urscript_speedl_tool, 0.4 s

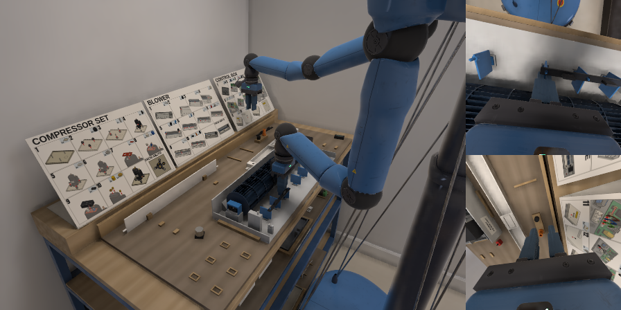R 84 460 1407, 1 100 0, -77 1 63, 22. L 171 612 895, 0 100 0, -57 0 -82, 2. Base. Camera 666, -1 46 89, 100 2 0

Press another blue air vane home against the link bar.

speedl(in_tool([0.000, 0.000, 0.000, 0.00, 0.00, 0.00]), a=5) # right
rq_move(196) # right
speedl(in_tool([-0.001, -0.002, -0.005, 0.00, 0.00, 0.00]), a=5) # left
rq_move(255) # left
set_base([0.000, 0.000, 0.000])
